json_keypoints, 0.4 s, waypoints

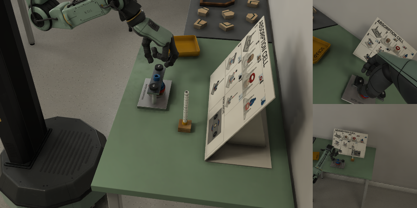R 573 -98 115, 0 0 -100, 100 -8 0, 41, tips 19 26 149, 31 86 150, 8 86 149, -13 48 80. Camera 762 -1165 851, -14 74 -66, 98 18 -1
{"arm": {"points": [573.5, -98.4, 234.6, 543.0, -96.0, 114.7, 603.4, -100.7, 114.5], "thumb": [19.2, 26.5, 148.6], "index": [31.0, 86.1, 149.9], "middle": [7.9, 86.1, 149.3], "ring": [-13.3, 48.4, 79.7]}}

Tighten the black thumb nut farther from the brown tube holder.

{"arm": {"points": [573.6, -98.8, 216.6, 542.7, -96.3, 96.7, 603.6, -101.1, 96.5], "thumb": [18.4, 26.6, 148.3], "index": [30.9, 86.7, 149.1], "middle": [8.7, 86.9, 149.0], "ring": [-13.3, 48.4, 79.8]}}
